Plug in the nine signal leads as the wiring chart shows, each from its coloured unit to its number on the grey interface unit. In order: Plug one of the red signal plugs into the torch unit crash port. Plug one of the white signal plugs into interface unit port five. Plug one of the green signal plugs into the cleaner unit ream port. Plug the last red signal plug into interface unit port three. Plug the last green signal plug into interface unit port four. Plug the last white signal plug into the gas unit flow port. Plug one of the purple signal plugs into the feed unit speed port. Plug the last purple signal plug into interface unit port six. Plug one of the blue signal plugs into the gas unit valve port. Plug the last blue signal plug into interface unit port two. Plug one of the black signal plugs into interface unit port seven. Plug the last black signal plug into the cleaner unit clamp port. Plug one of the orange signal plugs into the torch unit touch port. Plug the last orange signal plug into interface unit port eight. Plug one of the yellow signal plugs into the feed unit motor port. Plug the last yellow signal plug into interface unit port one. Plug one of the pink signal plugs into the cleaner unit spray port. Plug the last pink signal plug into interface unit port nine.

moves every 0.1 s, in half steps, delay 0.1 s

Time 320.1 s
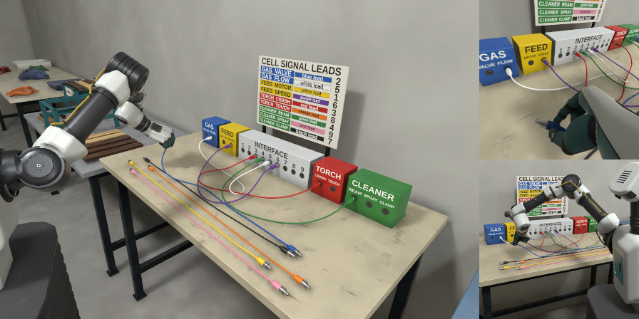C524 R421622560506587550599501487002t516535624i516559625m507545563r490542556l478542551e415536479

B521506490
B526507487
B531509485
B535510483
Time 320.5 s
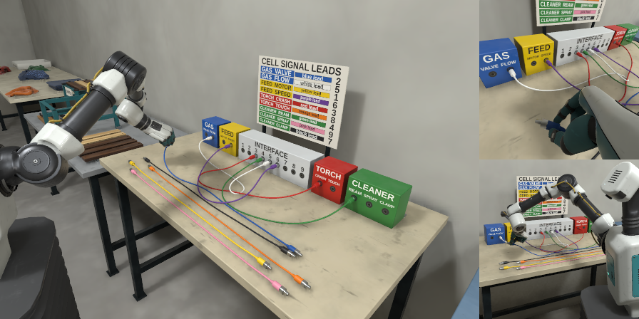C524 R420622565508587549599500483002t516535624i516559625m507545563r490542556l478542551e411536485

B539511481
B542511479
B546513477
B548513476
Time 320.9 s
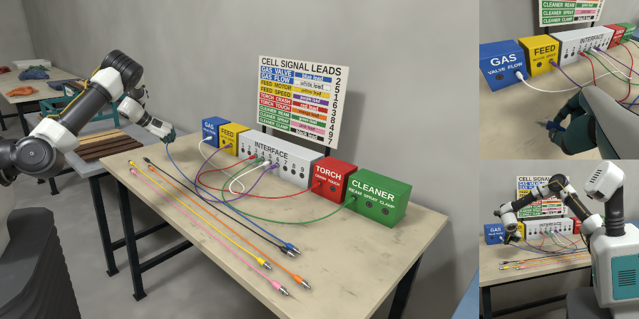C524 R419622575511587549597500478002t516535624i516559625m507545563r490542556l478542551e406536495

B551514475
B552514474
B552514474
B552514474
